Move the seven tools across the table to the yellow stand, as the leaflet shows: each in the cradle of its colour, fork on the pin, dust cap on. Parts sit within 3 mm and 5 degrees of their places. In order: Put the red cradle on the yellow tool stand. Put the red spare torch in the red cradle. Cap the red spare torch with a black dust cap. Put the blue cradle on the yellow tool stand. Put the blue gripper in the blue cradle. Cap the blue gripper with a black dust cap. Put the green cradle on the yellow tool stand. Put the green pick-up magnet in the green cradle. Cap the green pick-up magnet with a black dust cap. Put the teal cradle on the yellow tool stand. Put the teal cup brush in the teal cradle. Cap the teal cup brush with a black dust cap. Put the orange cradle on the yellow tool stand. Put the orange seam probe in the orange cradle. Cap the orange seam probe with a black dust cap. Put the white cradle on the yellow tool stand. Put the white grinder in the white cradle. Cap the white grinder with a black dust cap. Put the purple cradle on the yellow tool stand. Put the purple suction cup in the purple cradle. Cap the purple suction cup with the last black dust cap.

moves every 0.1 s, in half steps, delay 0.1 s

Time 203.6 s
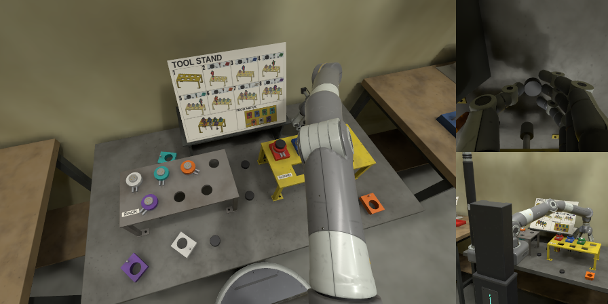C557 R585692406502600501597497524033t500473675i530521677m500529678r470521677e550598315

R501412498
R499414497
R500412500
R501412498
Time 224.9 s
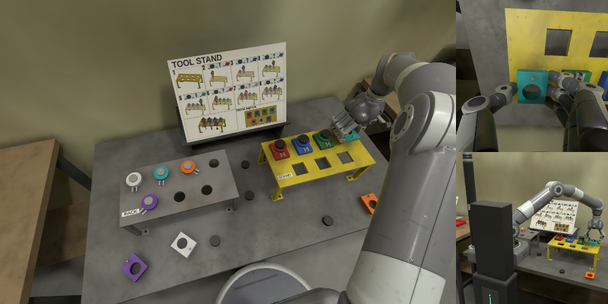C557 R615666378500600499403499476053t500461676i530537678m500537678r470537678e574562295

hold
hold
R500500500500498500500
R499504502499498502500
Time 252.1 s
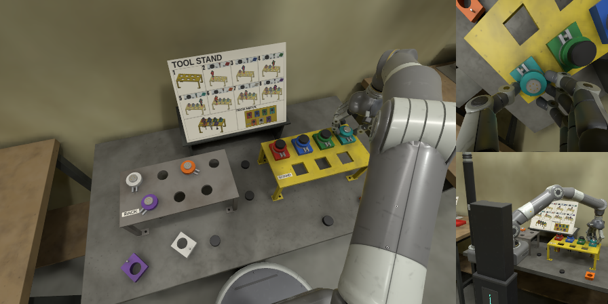C557 R616667382496600499410497544048t500466676i530533678m500536679r470521675e570569301

R500500500i500508500m500506500r500518503
Rt500493500m500503500
Rr500508501
hold
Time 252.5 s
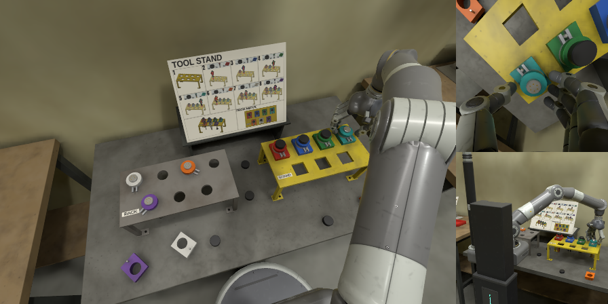C557 R616667382496600499411497545063t500457676i530541678m500543679r470538678e570569301

Rr500502500
hold
Rm500499499
Rr500501500
R500498500
R497492501
R497486501
R497478501
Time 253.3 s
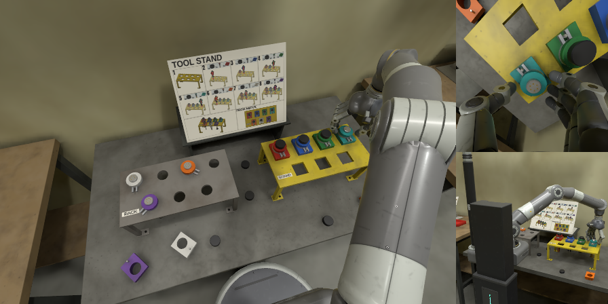C557 R616666382496600499411497545062t500456676i530541678m500541678r470541678e570569301

R498472499
R498462499
R499456497
R499458487
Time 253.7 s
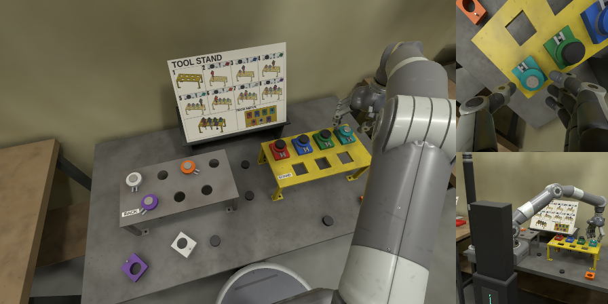C557 R616660382496600500411497545062t500456676i530541678m500541678r470541678e570567299

R496466470
R485482444
R475496422
R471502411
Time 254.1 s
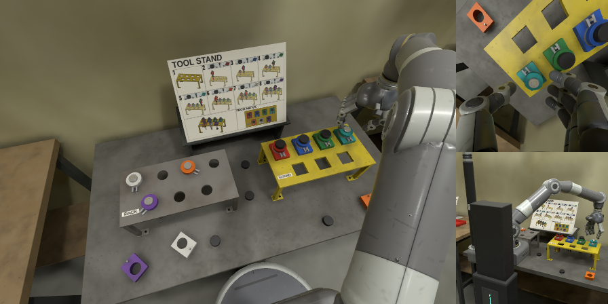C557 R614653375496600500411497545062t500456676i530541678m500541678r470541678e567557294

R472502408
R473500406
R473500406
R473500406500500500500e471450440
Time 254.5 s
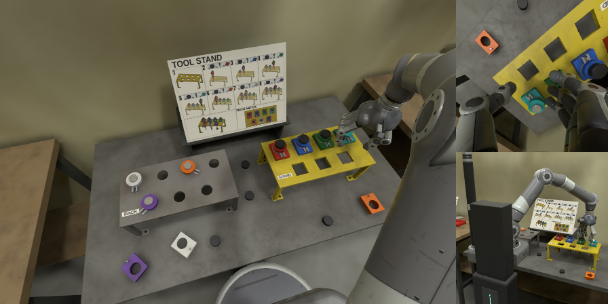C557 R609653357497600500411497545062t500456676i530541678m500541678r470541678e561541280

R473500406
R471500407498498499500
R469504406
R468514408
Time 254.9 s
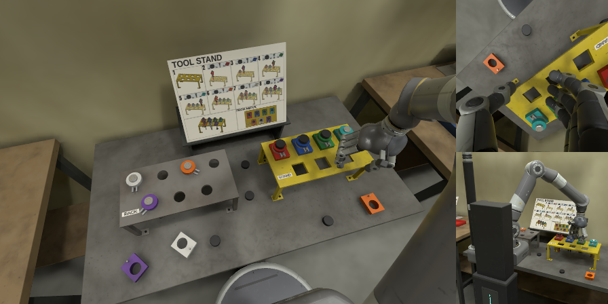C557 R602654333497600501410497544062t500456676i530541678m500541678r470541678e556530265

R471524411
R475542422
R478562434
R484580452
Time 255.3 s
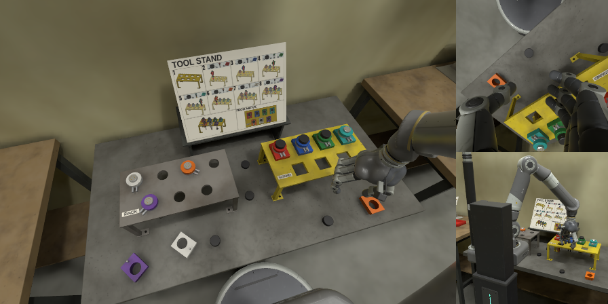C557 R595659313497600501410497544062t500456676i530541678m500541678r470541678e553525253

R488592467500500500500
R495598476
R499598482
R498588488
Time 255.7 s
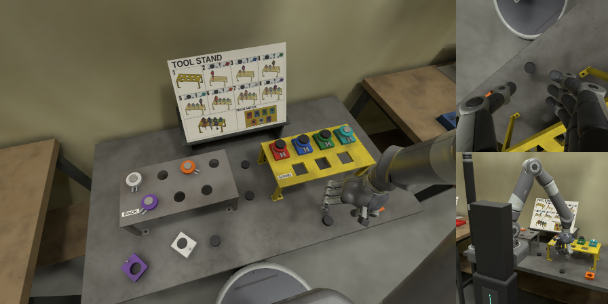C557 R592680305497600500410497544062t500456676i530541678m500541678r470541678e557529262

R501576494
R499558497
R498540499
R497520501
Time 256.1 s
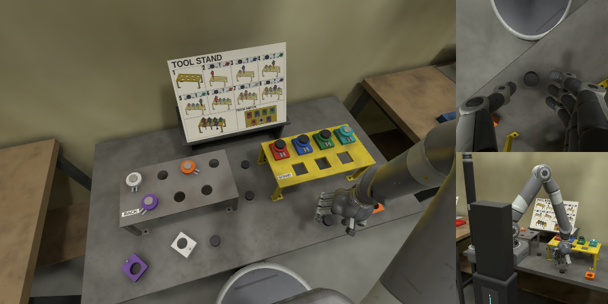C557 R592697303497600500410497544062t500456676i530541678m500541678r470541678e565538274

R500506500
hold
hold
hold
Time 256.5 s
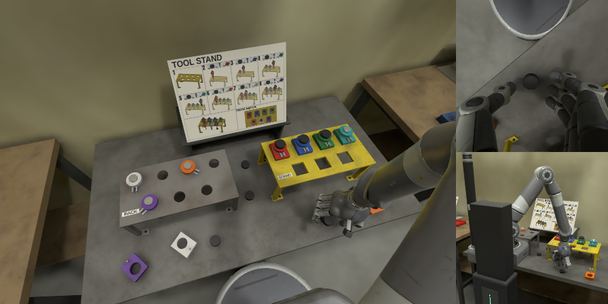C557 R592700303497600501410497544062t500456676i530541678m500541678r470541678e567539275

Rt500501500i500499500
R500504500t500507499i500496499m500497500r500497500
R501508498501502498500t500501500i500499500m500500501r500500501
R500510500t500508499i500495499m500496500r500496500
R500508500t500501500i500499500m500498500r500498500
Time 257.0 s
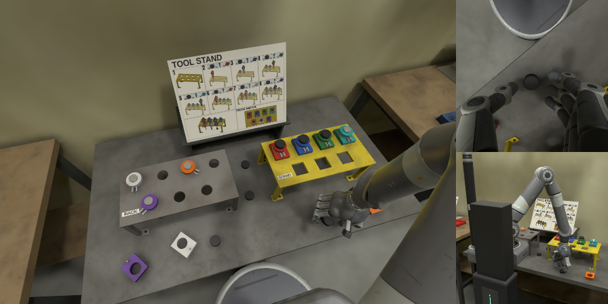C557 R592701303498600501411498545058t500460675i530539678m500541678r470540678e567540275

R500508500t500504500i500498500
R498510499t500498500m500499500r500499500
R500510500m500499500
R500508500
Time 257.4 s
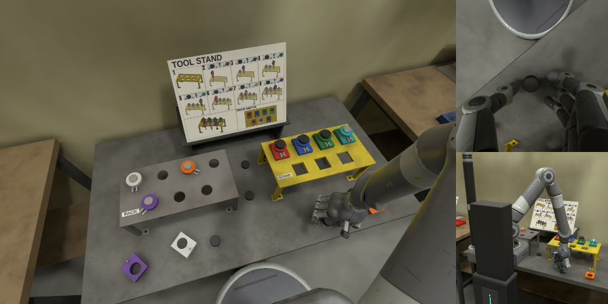C557 R592703303498600501411498545053t500462675i530537678m500538678r470538678e569541277

R500508500t500499501
R501508498
R500506500
R500504500
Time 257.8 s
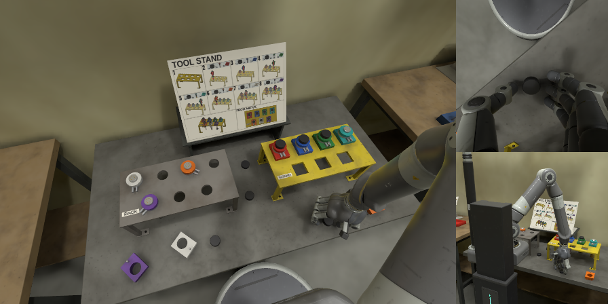C557 R592705303498600501411498545055t500460676i530537678m500538678r470538678e570542278

hold
R500502500
R500504500
R500504500
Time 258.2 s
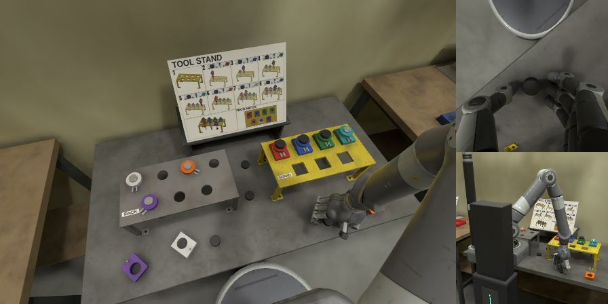C557 R592705303498600501411498545055t500460676i530537678m500538678r470538678e570543278

R500500500
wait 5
Rt500501499
Rt500510500i500491500m500491500r500491500
Rt500512500i500488500m500488500r500488500
Rt500512500i500488500m500488500r500488500
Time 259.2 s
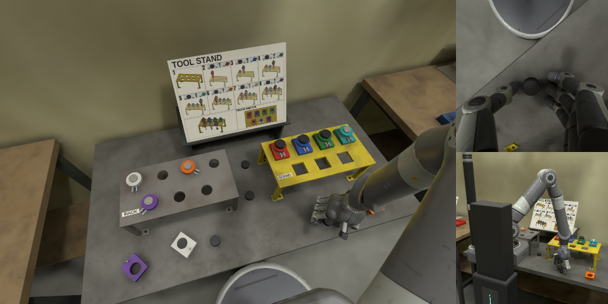C557 R592706303498600501411498545051t500462676i530536678m500537678r470537678e571543278

Rt500501500i500499500m500499500r500499500
Rt500504499i500499500m500499500r500499500
Rt500506498i500499499m500497499r500499499
Rt500509498i500496499m500495499r500496499
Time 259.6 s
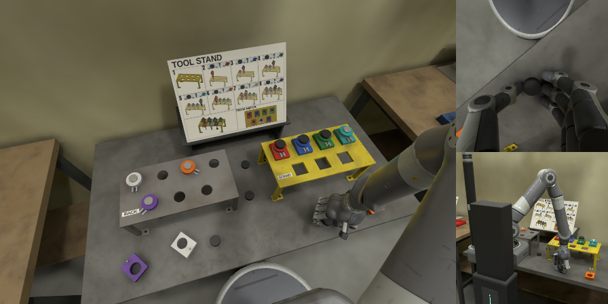C557 R592706303498600501411498545036t500470676i530527678m500529678r470528678e570543278

Rt500507498i500497499r500497499
Rt500507498i500497499m500493498r500497499
Ri500497500m500492498r500497500
hold
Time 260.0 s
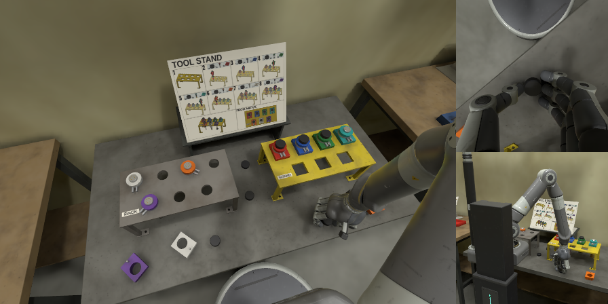C557 R592706303498600501411498545033t500473675i530524677m500530678r470525677e571543278

hold
Rm500491498
R500494500t500507499
R500486500
R500470500
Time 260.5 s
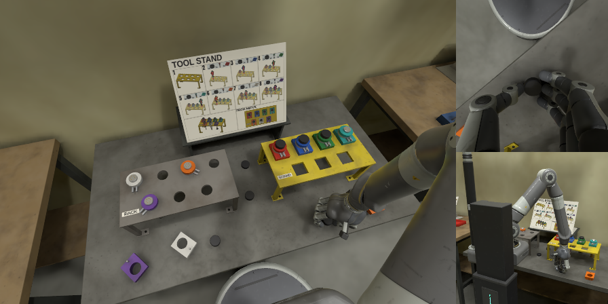C557 R592705303498600501411498545033t500473675i530522677m500530678r470522677e570543278

R498454499
R500432500t500507498i500498500m500489498r500498500
R500416504
R502410512
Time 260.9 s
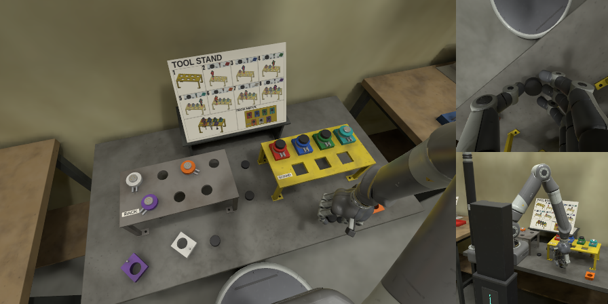C557 R592692303498600502411498545033t500474676i530521677m500530679r470522677e564536271

R505410518
R508412521
R509412524
R514414532
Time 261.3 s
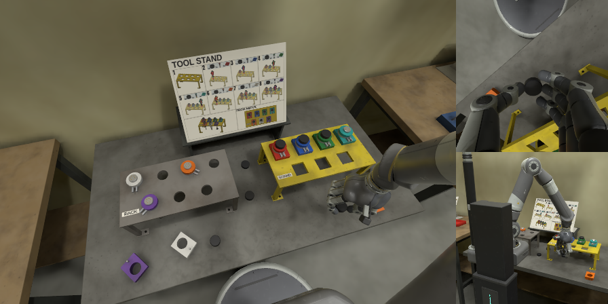C557 R593675306498600502411497545033t500474676i530520677m500530679r470521677e556527258

R517420542499500502500
R520434559500500504500
R525450574
R525472585501500503500
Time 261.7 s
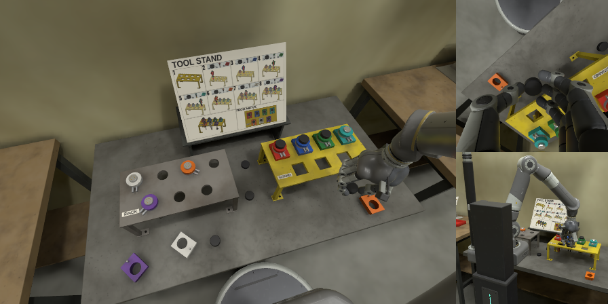C557 R597655318496600502411496545033t500474676i530520677m500530679r470521677e554524252

R525488589
R526496592503500503500e515534567
R526500592
R527500590504498502500
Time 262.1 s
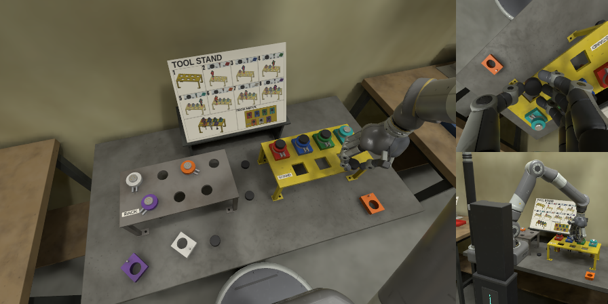C557 R603653338494600503411493545033t500474676i530520677m500530679r470521677e557531265

R526498585504498502500
R526498585504500502500
R527498588504500502500
R527500588504500502500
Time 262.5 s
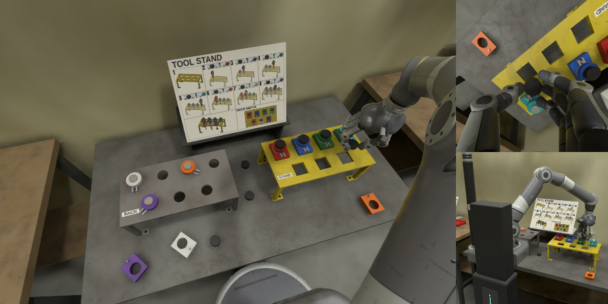C557 R608652357492600504411492544033t500474676i530520677m500530679r470521677e562540279

R528502586504500502500
R523508578504500502500
R519514563
R511522535
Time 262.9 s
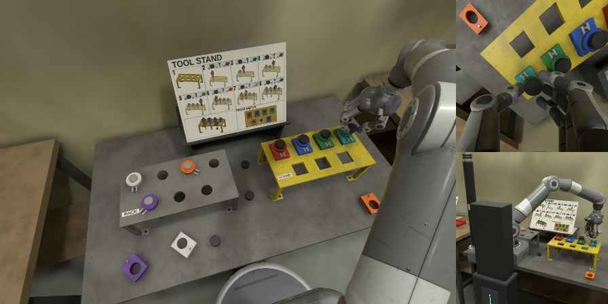C557 R614653375491599505411490544033t500474676i530520677m500530679r470521677e569554291

R503528512m500488497
R501518503
hold
hold
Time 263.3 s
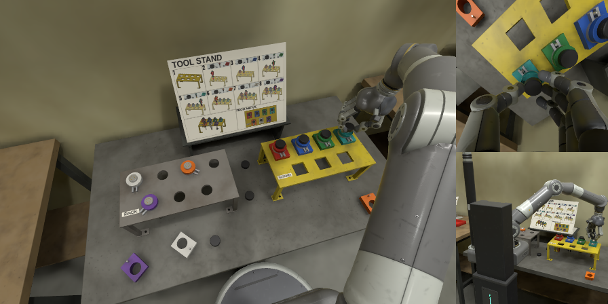C557 R615658379491599505411490544033t500474676i530520677m500530679r470521677e571560295

hold
hold
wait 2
R501502503
R501504503
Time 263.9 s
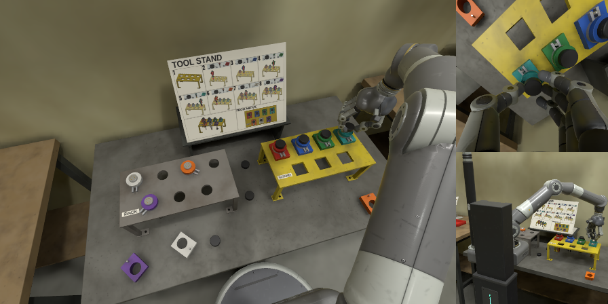C557 R615658379491599506411490544033t500474676i530520677m500530679r470521677e571560295

R503506503
R503504503
hold
hold
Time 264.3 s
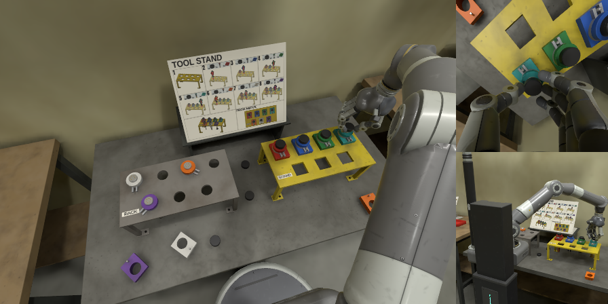C557 R615659380491599506411490544033t500474676i530520677m500530679r470521677e571561295

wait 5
R500502500
R500504500
R500504500
R500504500
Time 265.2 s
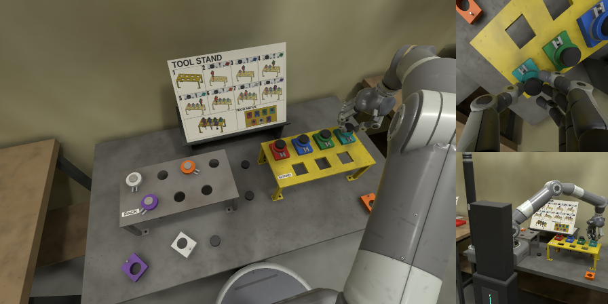C557 R615660380491599506411490544033t500474676i530520677m500530679r470521677e572561295

R500504500
R499506502
R499506502
R500506500
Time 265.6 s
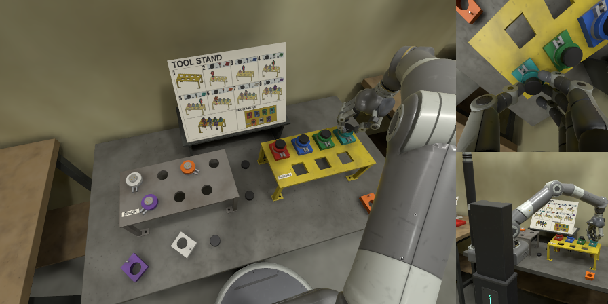C557 R616660380491599506411490544033t500474676i530520677m500530679r470521677e572562296

R500506500
R498506499
R500506500
R500506500
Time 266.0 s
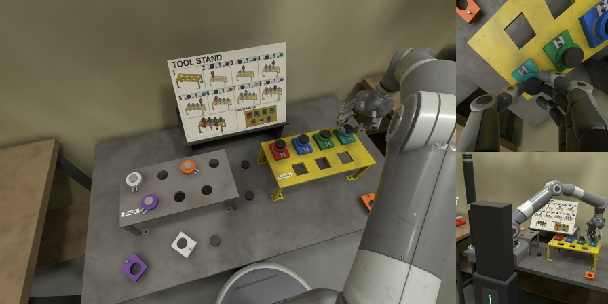C557 R615661380491599506411490544033t500474676i530520677m500530679r470521677e572562296

R502506501
hold
R500500500
hold
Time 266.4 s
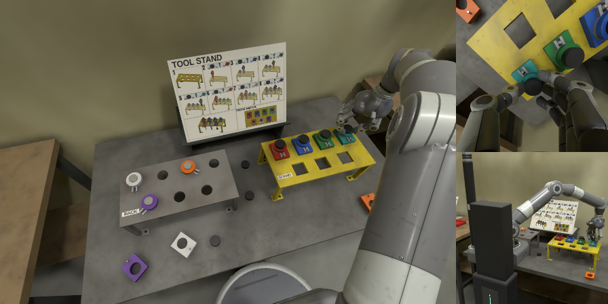C557 R615662379491599506411490544032t500474675i530520677m500530679r470521677e572562296

Rt500506499m500487496
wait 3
R502502501t500505499m500490497
Rt500502500m500496499
Rt500499500i500501500m500501500r500501500
Rt500498500i500502500m500502500r500502500
Rt500496500i500504500m500503500r500504500
Rt500495500i500505500m500503500r500505500
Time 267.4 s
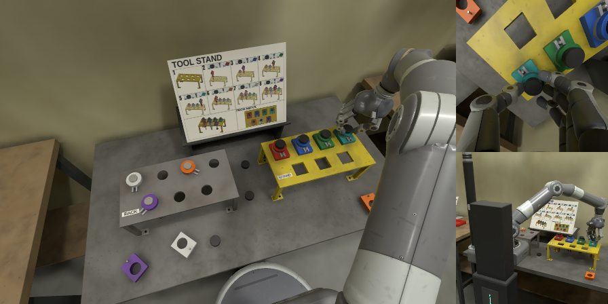C557 R615662380491599506411490544036t500473676i530520677m500532679r470521677e572562296

Rt500491500i500512501m500507500r500511501
Rm500504499r500510501
Ri500508501m500500499
Ri500504500r500504500
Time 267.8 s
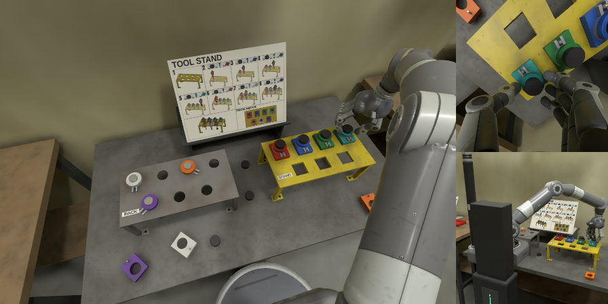C557 R616662380491599506411490544049t500465676i530531678m500537679r470532678e572562296

hold
hold
Ri500501500
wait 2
R500492500t500493500i500508500m500507500r500508500
R500484500t500484500i500516500m500515500r500516500
R500474500r500515500
